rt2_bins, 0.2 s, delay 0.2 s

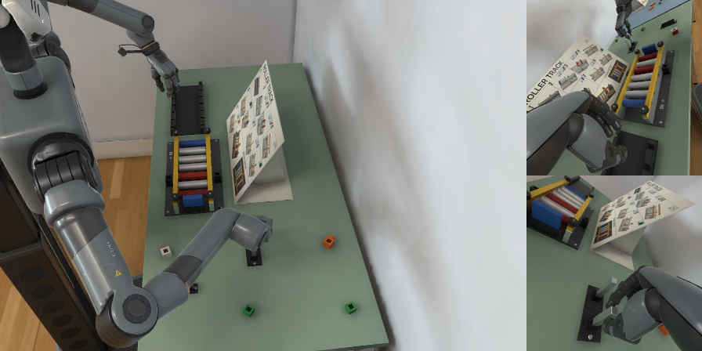R 466 -245 855, 0 0 -100, 62 78 0, 4, tips 17 32 124, 25 60 125, 6 44 75, -13 41 67. L 410 418 954, 1 0 -100, -49 87 -1, 24, tips 17 -27 123, 25 -67 125, 6 -67 125, -13 -40 67. Base. Camera 169 -945 1932, 29 63 -72, 91 -41 1

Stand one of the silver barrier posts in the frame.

0 128 128 128 128 128 128 255 129 130 127 128 126 126 128 128 127 128 128 127 128 128 128 128 128 128 191 128 128 128 128 128 128 128 128 128 128 128 128 128 128 128
